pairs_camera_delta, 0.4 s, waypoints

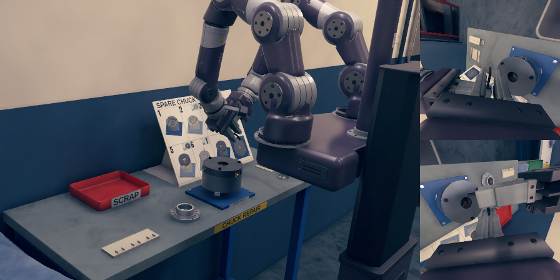R 45 -31 1421, -52 80 -30, -42 -54 -73, 5. L 76 -18 1393, 42 54 73, -52 80 -30, 20. Base. Camera 616, 7 -95 -30

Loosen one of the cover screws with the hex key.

R: position x=+0 y=+0 z=+0 rotation rx=-0.1 ry=+0.4 rz=+0.0 grip=+17 | L: position x=+0 y=+0 z=+0 grip=-20 | base forward=+0 left=+0 turn_left=+0.0
